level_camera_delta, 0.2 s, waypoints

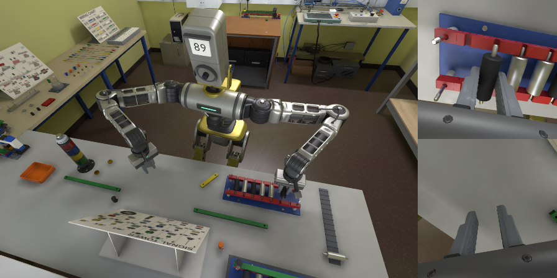R -296 737 492, 0 100 0, -72 0 -70, 28. L 300 800 403, 0 100 0, -96 0 29, 23. Base. Camera 1665, -3 74 67, 100 4 0

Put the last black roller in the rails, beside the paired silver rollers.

R500500500500501500500 L494505505501494500477 B500500500
